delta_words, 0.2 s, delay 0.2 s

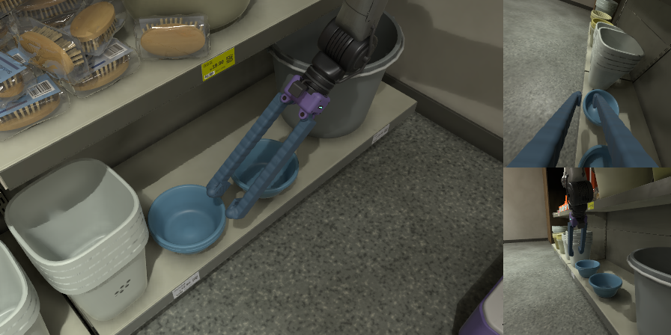R -59 851 653, -58 74 -33, -64 -17 75, 40. Camera 1200, -1 75 66, 100 1 0

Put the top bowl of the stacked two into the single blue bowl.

R left 29 down 46 near 21 tipaway 6 ccw 1 tipright 3
